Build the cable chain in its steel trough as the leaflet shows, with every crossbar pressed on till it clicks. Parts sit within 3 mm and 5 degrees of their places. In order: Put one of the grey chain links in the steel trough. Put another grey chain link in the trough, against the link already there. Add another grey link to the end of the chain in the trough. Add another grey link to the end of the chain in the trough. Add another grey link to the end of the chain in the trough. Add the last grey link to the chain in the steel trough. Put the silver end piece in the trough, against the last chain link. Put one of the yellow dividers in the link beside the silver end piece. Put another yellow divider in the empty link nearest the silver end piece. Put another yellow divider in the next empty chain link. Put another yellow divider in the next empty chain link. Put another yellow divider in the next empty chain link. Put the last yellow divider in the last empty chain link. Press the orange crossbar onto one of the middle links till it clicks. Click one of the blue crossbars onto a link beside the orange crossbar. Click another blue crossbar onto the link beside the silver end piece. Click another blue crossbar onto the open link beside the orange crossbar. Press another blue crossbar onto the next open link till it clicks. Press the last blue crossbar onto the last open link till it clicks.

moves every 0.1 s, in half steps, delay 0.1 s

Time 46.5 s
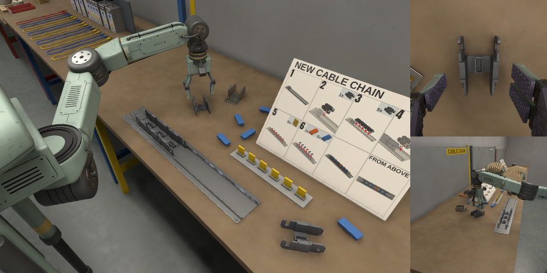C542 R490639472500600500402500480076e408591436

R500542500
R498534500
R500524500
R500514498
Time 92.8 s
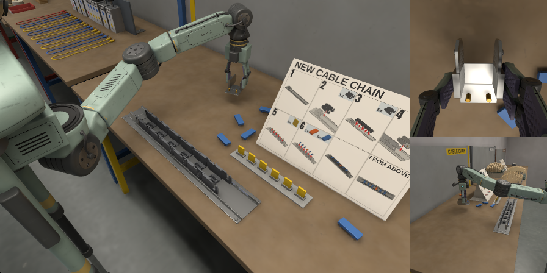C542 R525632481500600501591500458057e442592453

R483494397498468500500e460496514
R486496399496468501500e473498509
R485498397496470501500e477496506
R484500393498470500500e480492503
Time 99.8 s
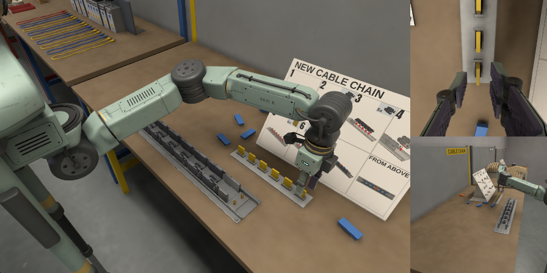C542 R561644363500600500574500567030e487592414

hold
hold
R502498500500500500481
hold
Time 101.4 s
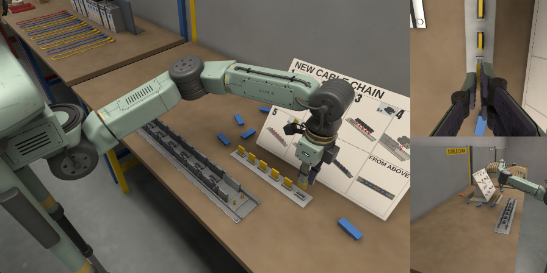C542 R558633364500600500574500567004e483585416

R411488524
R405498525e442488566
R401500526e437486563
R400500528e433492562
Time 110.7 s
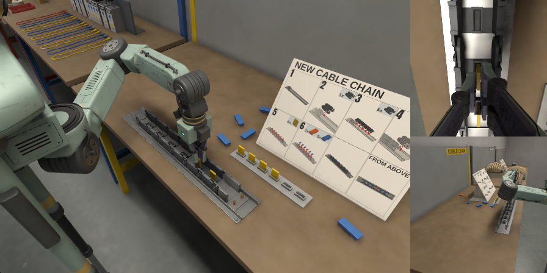C542 R489644392500600500575500566004e426591457

R500508500
R500502500
hold
hold
R500502500500500500510
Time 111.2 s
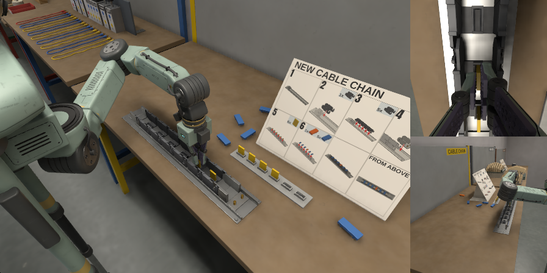C542 R489645392500600500575500566004e426592457

R500502500500500500505
hold
hold
R500490500
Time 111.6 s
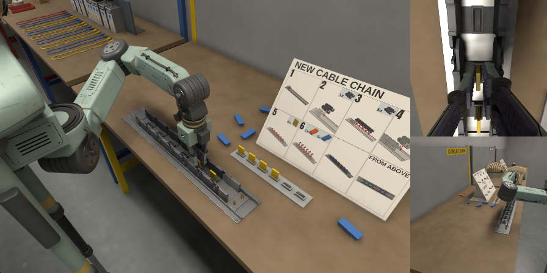C542 R489645392500600500575500566011e426592457

R500476500
R516466496
R541464490
R568472485
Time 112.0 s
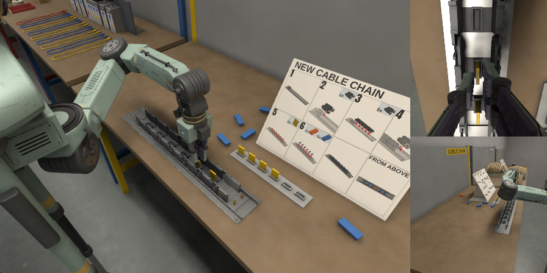C542 R491640392500600500575500566011e430589455

R592486480e578480473
R603496477500500500519e586484465
R607498476e588496462
R610500477e586498456
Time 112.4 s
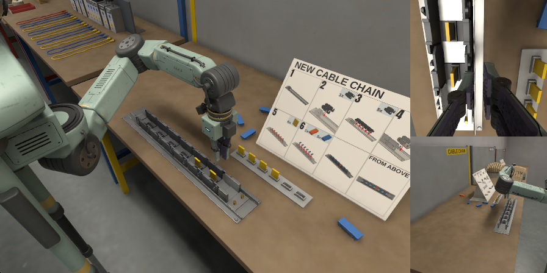C542 R511637387499600500575501566015e449586448

R608502478e579500454
R605500476e576504451
R602502477e572506448
R584504482e557506453
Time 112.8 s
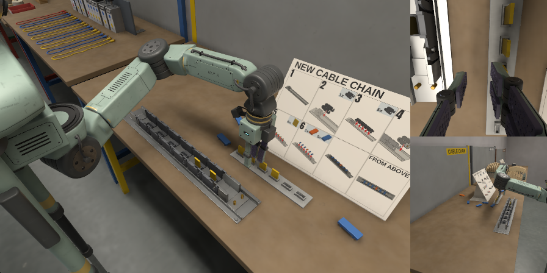C542 R535637382499600500575501566030e467587436

R561506487e539506466
R535504493
hold
R502502501
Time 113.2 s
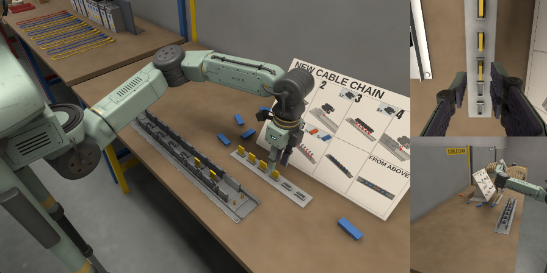C542 R546637380499600500575501566030e473588431

hold
hold
R500518500500498498489
R502534500
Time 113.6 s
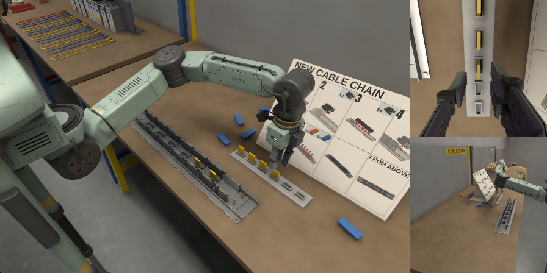C542 R546638380500600500575500567030e473589431

R502538501
R500532500
R498518500
hold
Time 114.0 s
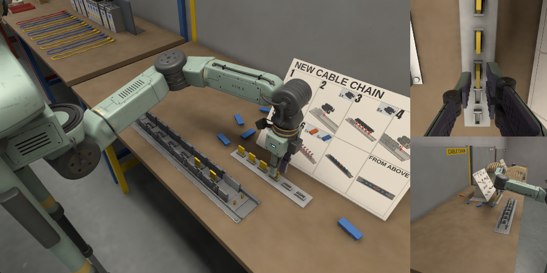C542 R546645380500600500574500567019e473592432

hold
R500498500500500500481
hold
hold
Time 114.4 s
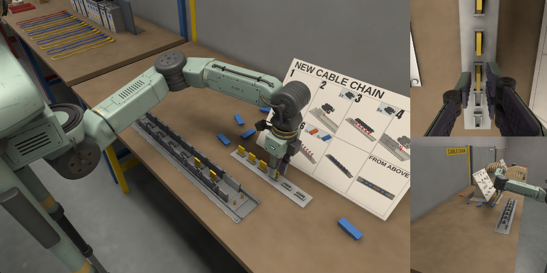C542 R546645380500600500574500567015e473592433

hold
hold
hold
R500498500
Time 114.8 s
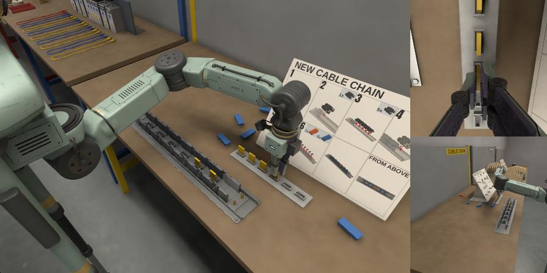C542 R546645380500600500574500567004e473592432

R500486500
R500472500e499478494
R500456500
R496446501
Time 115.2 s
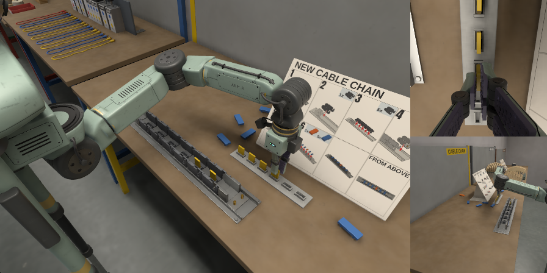C542 R546641380500600500574500567004e473588432

R477450508
R455460517
R432478525e448484539
R415490531e432488550
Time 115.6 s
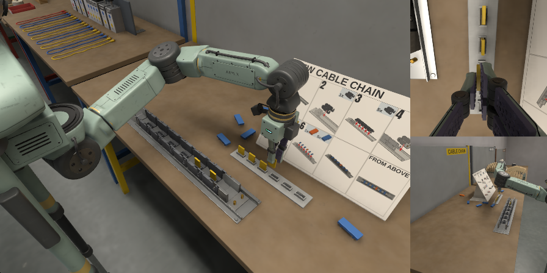C542 R539631382501600500574499567004e465584437

R406496535e424494551
R404498536e420500550
R406500535e420504544
R404502536e415506541
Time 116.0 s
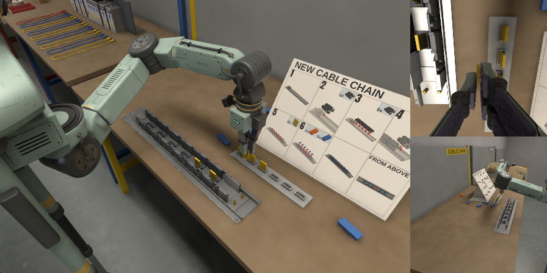C542 R519630390501600500574499567004e447584448

R404502536e412508536
R404500536e409512532
R404500536e406514527
R407502533e406516521
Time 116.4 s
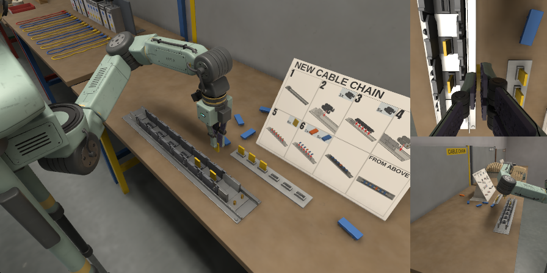C542 R498630398501600500574499567004e426586455

R411506532e407522516
R421508530e407506506
R445514520e425486496
R466518512e452492495
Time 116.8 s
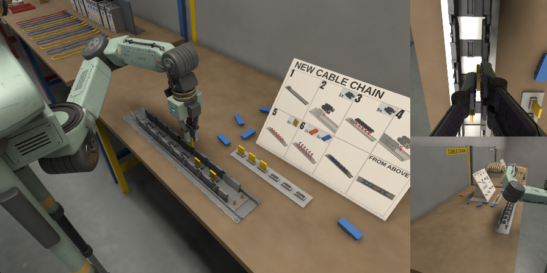C542 R480632404501600500574499567004e406587457

R485512506e479500499
hold
R500500500
hold
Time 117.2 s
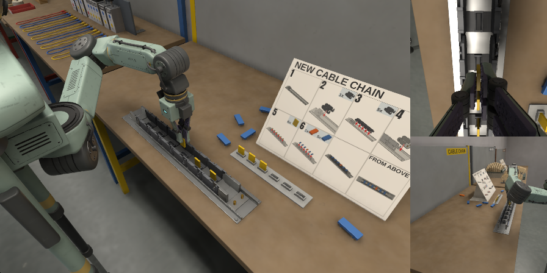C542 R477634405500600500574500567004e404587457

R500502500
R500514500
R500526500500502500500
R502534500
R501536498
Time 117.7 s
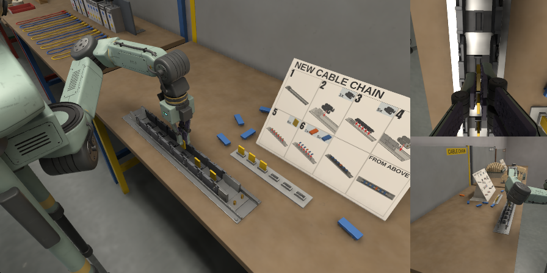C542 R477638405500600500575500566004e404590457

R500530498
R500520500
R500516500
R500514500
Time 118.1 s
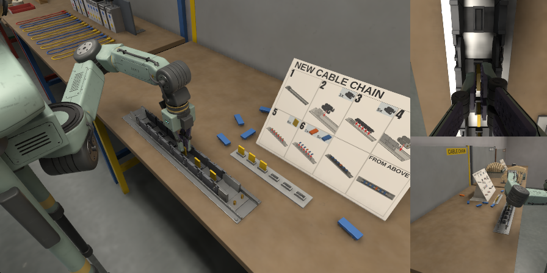C542 R477644405500600500575500566004e404593458

R500508500
hold
hold
R500502500500500500510
R500502500500500500505
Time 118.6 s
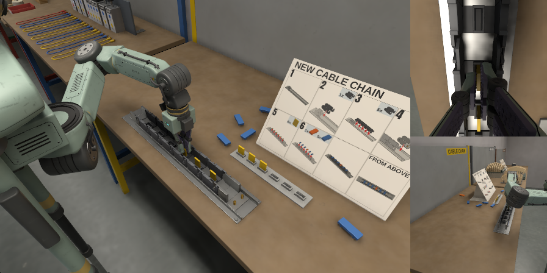C542 R477645405500600500575500566004e404593458

hold
hold
R500492500e499488496
R500480500
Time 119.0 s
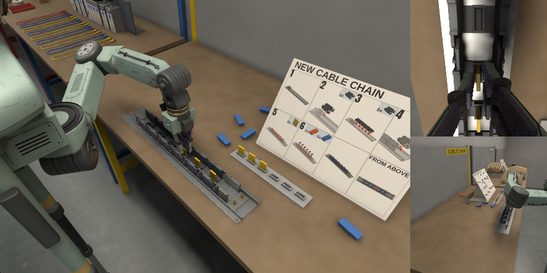C542 R477645405500600500575500566011e404593458

R512468497
R531464492
R556470484
R579484479
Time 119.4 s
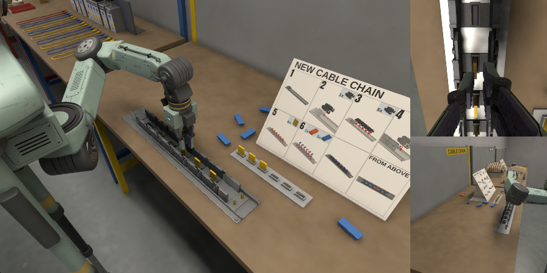C542 R482638404500600500575500566011e412588457

R593494475500500500519e599476484
R600498472e602478477
R598500472e597488474
R598500472e594496471
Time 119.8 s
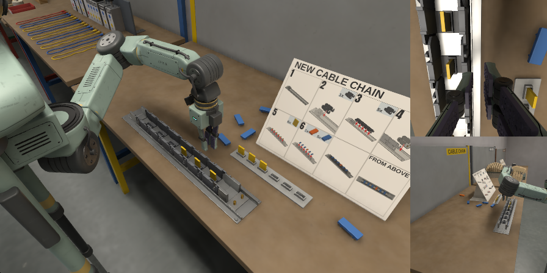C542 R502637398499600500575500566020e434584453

R599500474e590496466
R601500473e587498460
R597500474e584502457
R589502476e576504457
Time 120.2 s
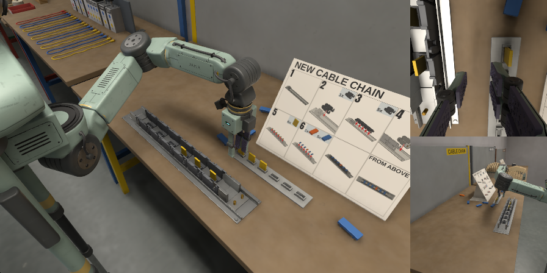C542 R524637392499600500575501566030e454584444

R573504480e559504463
R552506485
R529504493
R512502499
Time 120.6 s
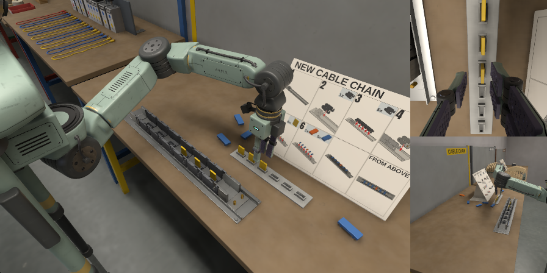C542 R538637388499600500575500566030e464585438

hold
hold
R500518500500500500489
R498534500
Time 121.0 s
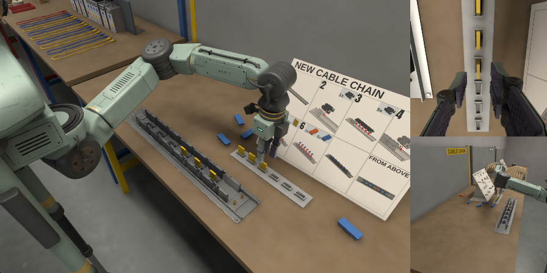C542 R539638388500600500575500566030e464586438

R498538500
R500530500
R500518500
hold
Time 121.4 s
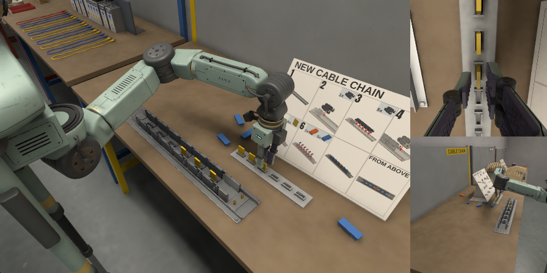C542 R539645388500600500575500566019e464589439

hold
R500500500500500500481
hold
hold
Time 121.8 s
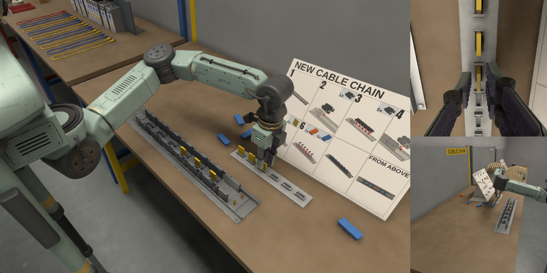C542 R539646388500600500575500566013e464590439

hold
hold
hold
R500496500
